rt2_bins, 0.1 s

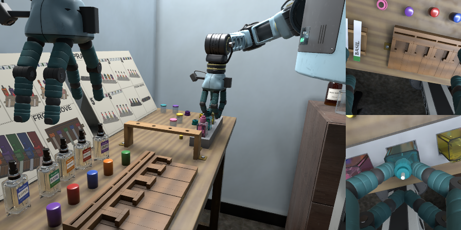R 314 -216 86, 0 0 -100, -44 -90 0, 13, tips 19 -15 130, 19 14 131, -19 6 130, -19 -4 131. L 538 284 220, 0 0 -100, 0 -100 0, 112, tips 19 66 131, 19 -66 131, -19 -66 131, -19 66 131. Base. Camera 349 613 301, 11 -96 -27, -99 -13 4

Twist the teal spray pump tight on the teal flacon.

0 129 130 128 127 128 100 255 128 128 128 128 128 128 128 128 128 128 128 128 128 128 128 128 128 128 0 128 128 128 128 128 128 128 128 128 128 128 128 128 128 128
